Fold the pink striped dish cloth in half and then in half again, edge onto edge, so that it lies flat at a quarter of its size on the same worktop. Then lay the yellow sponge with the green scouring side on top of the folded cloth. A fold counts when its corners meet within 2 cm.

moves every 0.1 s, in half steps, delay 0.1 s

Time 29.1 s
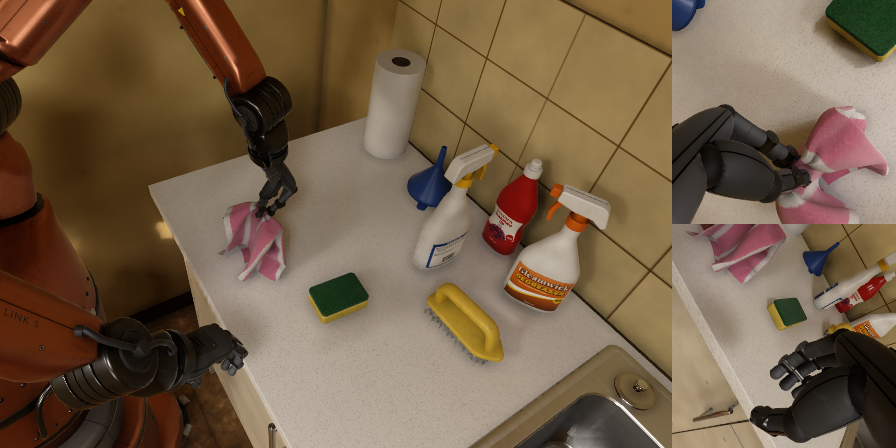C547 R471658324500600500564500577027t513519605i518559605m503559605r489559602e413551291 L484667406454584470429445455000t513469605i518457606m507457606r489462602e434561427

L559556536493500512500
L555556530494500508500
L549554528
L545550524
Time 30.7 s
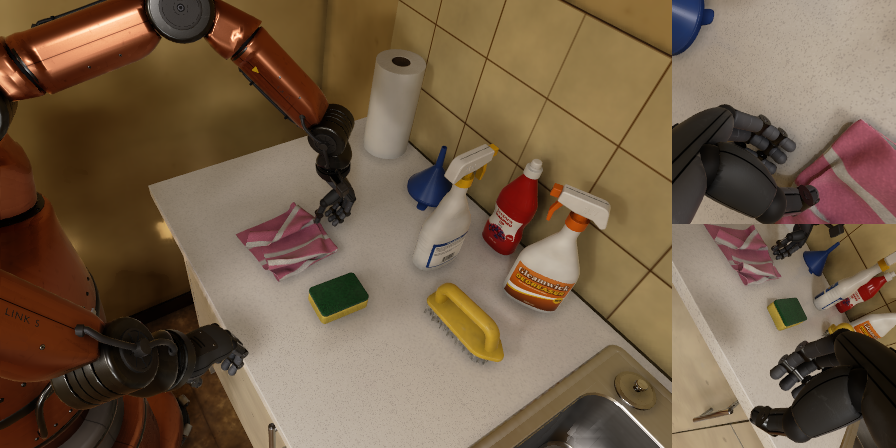C547 R471658324500600500564500577027t513519605i518559605m503559605r489559602e413551291 L510685423461589475425454452034t512484604i518437605m503438605r490439602e448586430

L498446499511516478500t500507500i500494500m500493500r500492500
L498448493504530485500t500505500i500495500m500495500r500494500
L499454489503536490500t500511500i500490500m500490500r500489500
L498458480503538490500t500505500i500495500m500495500r500495500e477466502
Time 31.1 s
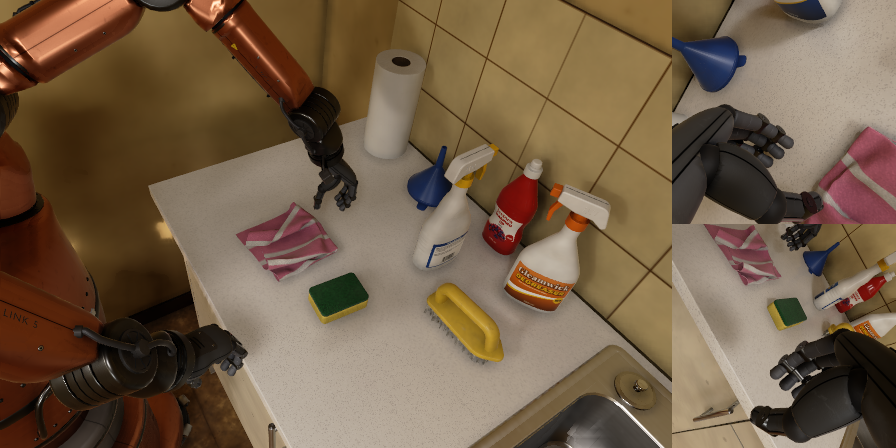C547 R471658324500600500564500577027t513519605i518559605m503559605r489559602e413551291 L511673422472595488411470465048t512491604i518430605m503430605r490430602e442572429

L497462472503538490500t500513500i500487500m500487500r500488500
R498498499 L497462463503538490500t500504500i500496500m500496500r500496500
L496466461502536491500t500514499i500490500m500486500r500486500
L496474461502534491500i500493500m500489500
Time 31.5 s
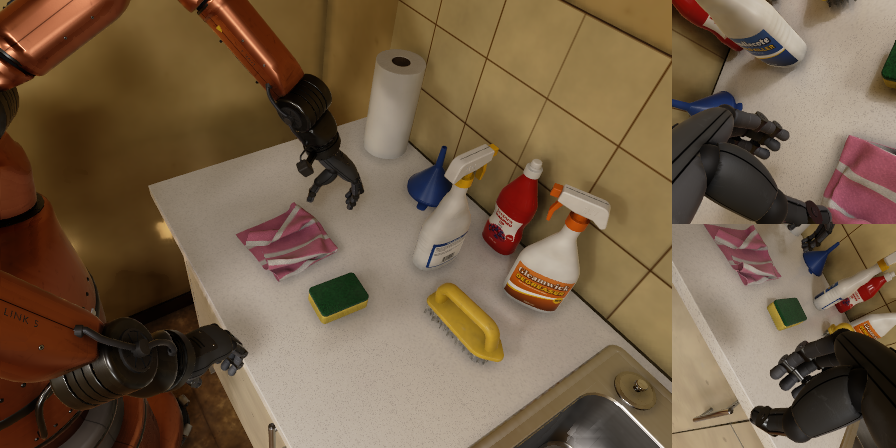C547 R471658324500600500564500577027t513519605i518559605m503559605r489559602e413551291 L510665415478597498403477492069t512502605i518420606m503419606r490419602e438566429

L498486475501522493500i500492499
Li500496498r500497500
L500498500
hold
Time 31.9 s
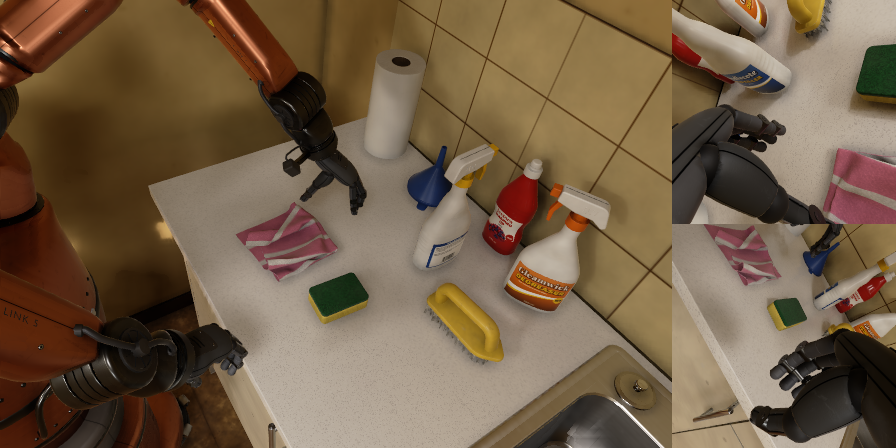C547 R471658324500600500564500577027t513519605i518559605m503559605r489559602e413551291 L510663412481598500402481501080t512510603i518414605m503410605r490410602e436565429

hold
hold
L493500496502486501500t500492501i500503500m500505500r500505500
L486498491503472500500t500486501i500509500m500511500r500511500
L480496486504460498500t500486501i500508500m500511500r500511500
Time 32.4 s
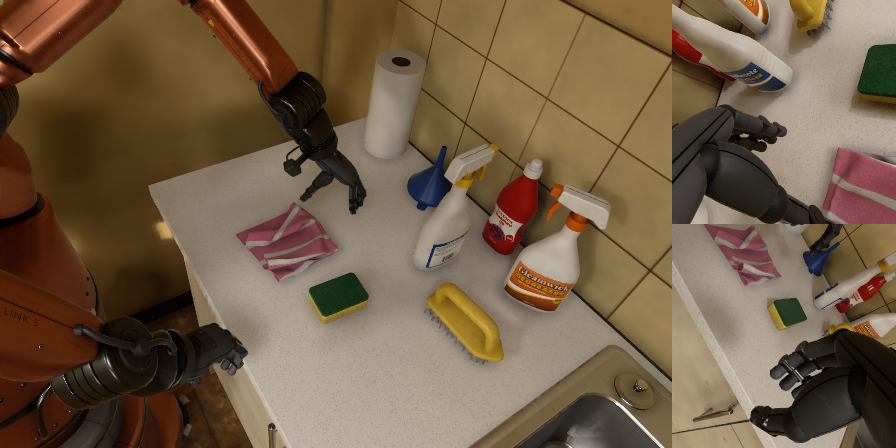C547 R471658324500600500564500577027t513519605i518559605m503559605r489559602e413551291 L510663412480598500402480497080t512508604i518416606m503411605r490411603e437564428

L475494487505450497500t500489500i500505499m500511500r500511500
L473496488505444497500t500488500i500507499m500512500r500511500e502470432
L472500490505442497500t500488500i500509500m500512500r500511500e503480440
L471504489507444498500t500488500i500510500m500512500r500511500
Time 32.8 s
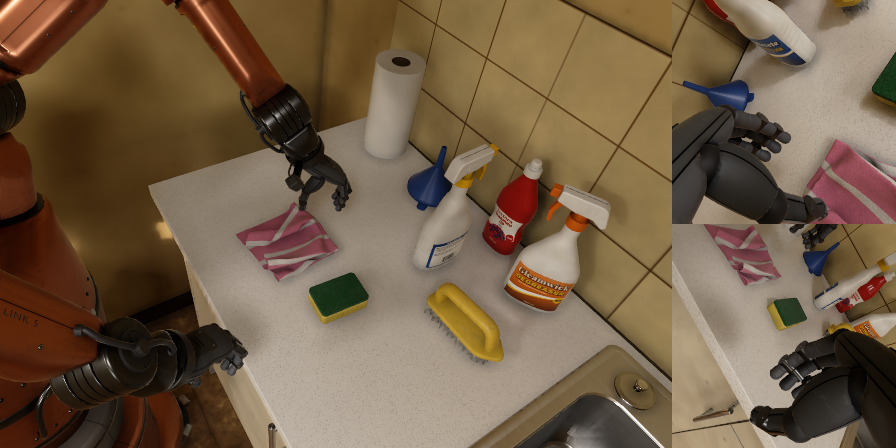C547 R471658324500600500564500577027t513519605i518559605m503559605r489559602e413551291 L505662409483598496409483463054t512492605i517426606m503426606r490426603e437557415

L471506489507444498500t500497500i500504500m500505500r500505500
L471508489505444497500t500497500i500506500m500506500r500505500
L471510491505444497500t500497500i500506500m500506500r500506500
L471514491505444497500t500496500i500506500
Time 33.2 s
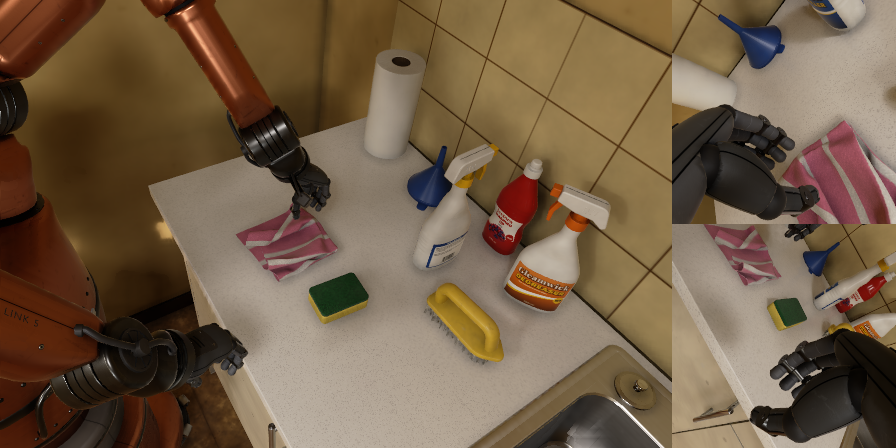C547 R471658324500600500564500577027t513519605i518559605m503559605r489559602e413551291 L498664406488599494436487424033t512483605i517436606m503438606r490436603e439556404

L471516491507444498500t500495500i500507500m500506500r500506500
L472516490507444498500t500495500i500507500m500506500r500506500
L474518491505444497500t500495500i500507500m500506500r500506500
L477520494505444497500t500495500i500507500m500506500r500506500
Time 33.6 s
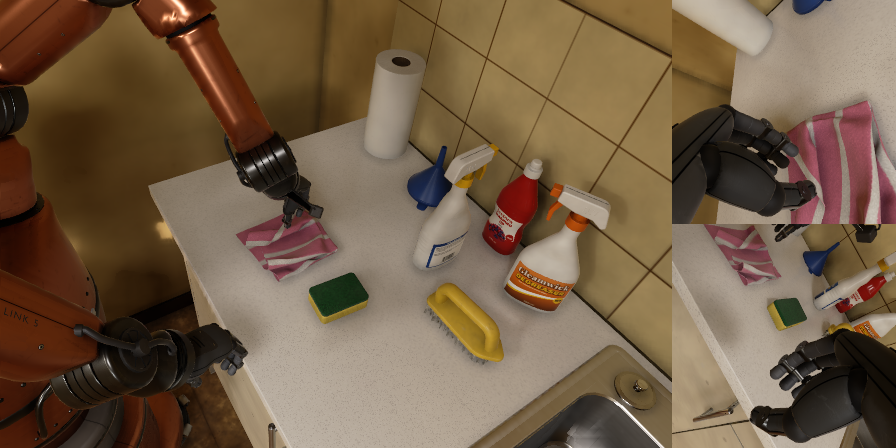C547 R471658324500600500564500577027t513519605i518559605m503559605r489559602e413551291 L492667404493600494473493404020t512477605i517445606m503445606r490444603e442560398

L478522495505444497500t500495500i500507500m500506500r500506499
L483526496505446497500t500494500r500505499
L485526496506446499500t500497499i500504499m500502499
L488528495506444499500t501489496i500507497m500504498r500502500
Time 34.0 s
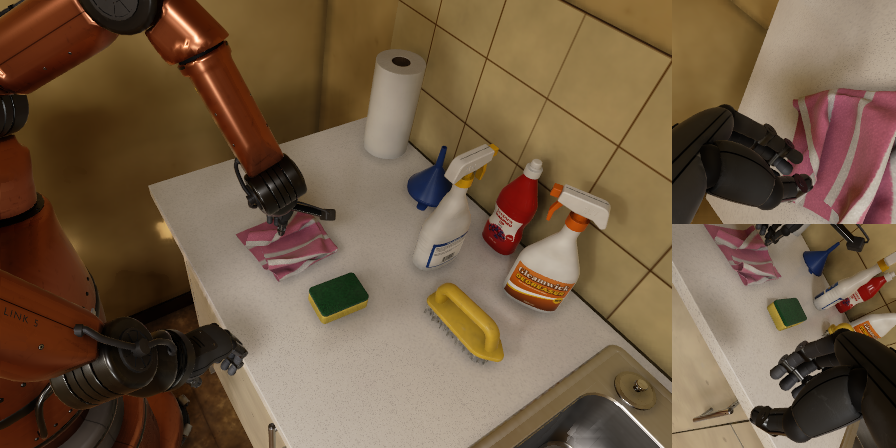C547 R471658324500600500564500577027t513519605i518559605m503559605r489559602e413551291 L488673403497600496515497401007t512471605i517452606m503452606r490451602e447567394

L491528498505446497500t500498500i500500499m500501500e523538485
L494524498505456497500
L497518495503468497500i500497501
L498510499501482498500
